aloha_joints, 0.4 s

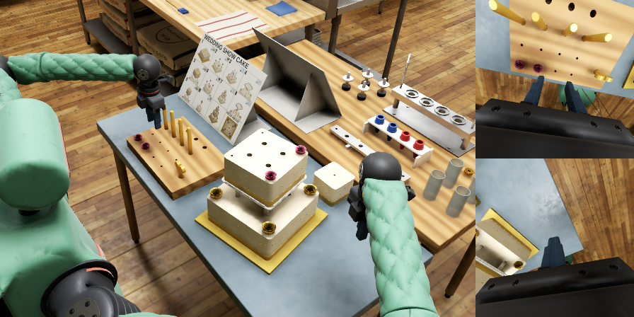R joints 114 61 -103 112 -77 93 -115, 697 -342 266, 0 0 -100, -26 -97 0, 0. L joints 105 84 -97 129 96 -95 44, 547 453 184, 0 0 -100, -1 -100 0, 42. Torso joints 539. Base. Camera 16 -749 1151, 45 60 -66, 81 -59 1
[1.834, 1.467, -1.697, 2.245, 1.676, -1.653, 0.775, 0.38, 1.998, 1.072, -1.805, 1.956, -1.336, 1.619, -2.012, 0.00, 0.539, 0.000, 0.000, 0.000]

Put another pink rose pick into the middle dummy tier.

[1.723, 1.577, -1.740, 2.245, 1.558, -1.557, 0.663, 0.38, 1.997, 1.070, -1.806, 1.953, -1.336, 1.619, -2.013, 0.00, 0.539, 0.000, 0.000, 0.000]
